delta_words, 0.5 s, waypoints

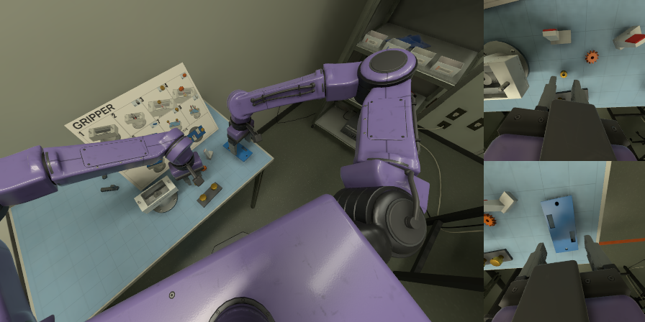R -5 562 401, 0 100 -1, 66 1 75, 76. L -178 573 256, 0 100 -1, 88 1 47, 32. Camera 627, 0 87 50, 100 0 0

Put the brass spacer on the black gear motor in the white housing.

R right 2 down 12 tipaway 0 L down 12 tipaway 0
